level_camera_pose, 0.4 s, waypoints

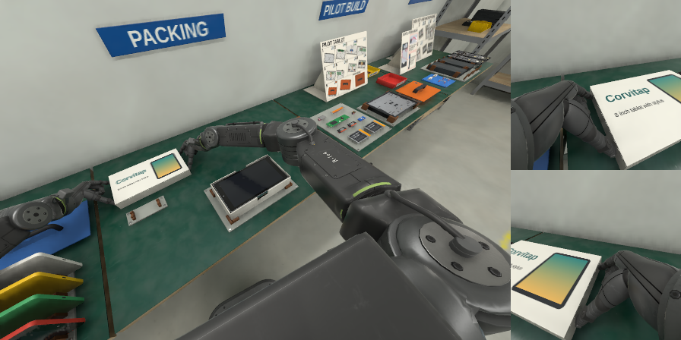R -287 503 470, -52 77 -37, -59 -1 81, 60, tips 10 -11 103, 11 88 104, 5 37 62, -9 34 55, -18 33 50. L -495 503 316, 52 77 38, 59 0 -80, 61, tips 10 11 103, 10 -89 103, 5 -36 63, -8 -34 55, -18 -33 50. Base. Camera 525, 0 77 64, 100 0 0
R428626368448577463441499581060t500500500i500500500m500500500r500500500l500500500 L376626329552577538559500420061t500500500i500500500m500500500r500500500l500500500 B500500500

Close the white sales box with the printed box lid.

R427624366448577462441500581061t505501501i502502500l499500500 L378624330552576538559500419060t504500501i504500501m500500499
